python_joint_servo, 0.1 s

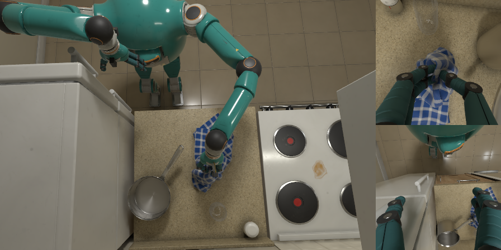R joints 164 56 -94 101 -34 94 167, 301 -43 336, 0 0 -100, 0 100 0, 126, tips 0 -75 146, 12 74 147, -12 74 147. L joints 110 64 -78 73 -89 72 -55, 681 263 134, 42 -6 -91, -1 -100 6, 1, tips 0 9 144, 12 -8 145, -12 -9 146. Torso joints 442. Camera 684 184 1152, -19 0 -98, 4 100 -1
right.servo_j([2.859, 0.979, -1.639, 1.768, -0.602, 1.648, 2.912])
right.gripper.move(0.126)
right.move_thumb(0.000, -0.075, 0.146)
right.move_index(0.012, 0.074, 0.147)
right.move_middle(-0.012, 0.074, 0.147)
left.servo_j([1.915, 1.123, -1.368, 1.281, -1.557, 1.262, -0.963])
left.gripper.move(0.001)
left.move_thumb(0.000, 0.009, 0.144)
left.move_index(0.012, -0.008, 0.145)
left.move_middle(-0.012, -0.009, 0.146)
torso.move(0.442)

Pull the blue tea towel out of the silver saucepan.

right.servo_j([2.858, 0.978, -1.640, 1.767, -0.602, 1.648, 2.911])
left.servo_j([1.964, 1.108, -1.353, 1.269, -1.546, 1.317, -0.893])
left.gripper.move(0.045)
left.move_thumb(0.000, 0.033, 0.146)
left.move_index(0.012, -0.031, 0.146)
left.move_middle(-0.012, -0.032, 0.147)
